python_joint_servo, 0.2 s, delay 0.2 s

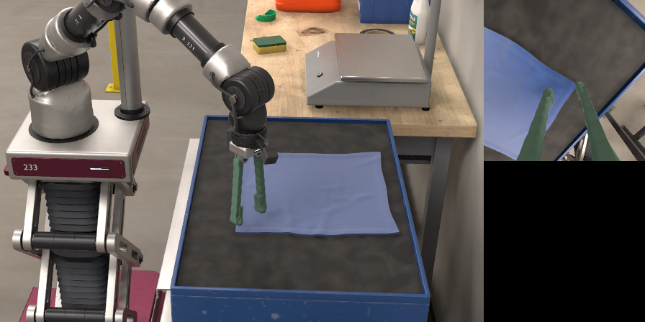R joints -44 43 10 79 -9 58 10, 435 469 1003, 1 1 -100, 72 -69 0, 47. Torso joints 228. Camera 1754 523 1889, -86 -4 -51, -5 100 0
arm.servo_j([-0.764, 0.753, 0.183, 1.370, -0.162, 1.012, 0.178])
arm.gripper.move(0.047)
torso.move(0.228)

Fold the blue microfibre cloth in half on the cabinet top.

arm.servo_j([-0.766, 0.756, 0.182, 1.373, -0.163, 1.007, 0.181])
